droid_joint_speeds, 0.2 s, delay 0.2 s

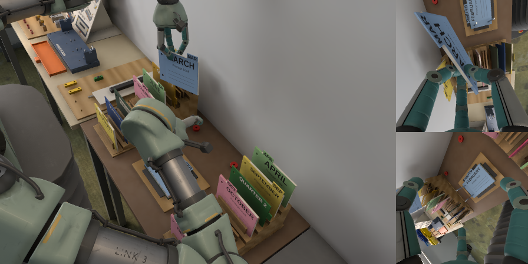R joints 51 42 -55 143 88 -114 -67, 422 -109 273, 46 34 -82, -87 -2 -50, 138, tips 0 -77 147, 67 38 147, -67 38 147. L joints 80 26 -61 81 131 -134 117, 573 140 334, 0 -14 -99, -96 -27 4, 0, tips 0 12 146, 5 -4 146, -5 -4 146. Torso joints 481. Base. Camera 136 -542 870, 43 53 -73, 81 -58 5

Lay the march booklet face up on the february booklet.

[-0.39, -0.22, 0.04, -0.33, -0.75, 0.92, -1.37, 0.03, 0.000, 0.000, 0.000, 0.000, 0.000, 0.000, 0.000, 0.000, 0.000, -0.53, 0.22, 0.24, 0.46, -0.26, 0.70, 0.59, 0.79, 0.000, 0.000, 0.000, 0.000, 0.000, 0.000, 0.000, 0.000, 0.000, 0.003, 0.000, 0.000, 0.00]
